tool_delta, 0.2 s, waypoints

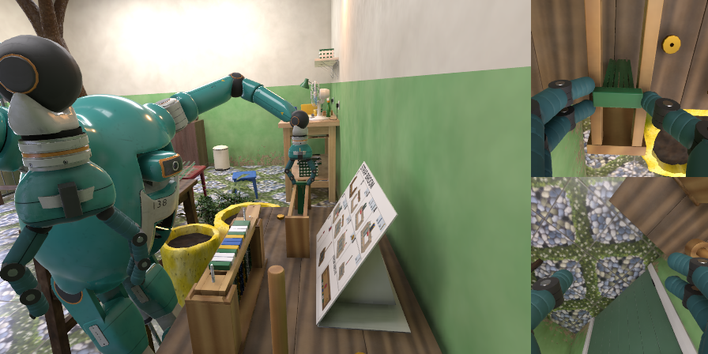R -219 211 315, 0 100 0, 81 0 59, 84, tips 0 -51 145, 12 50 147, -12 50 147. L 118 357 1154, 0 100 0, -99 0 16, 40, tips 0 27 145, 12 -30 147, -12 -30 147. Base. Camera 504, -2 28 96, 100 6 0

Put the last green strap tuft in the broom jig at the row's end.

R500500500500500500501t500500500i500500500m500501500 L500501500500500500485t500492497i500511498m500511498 B500500500
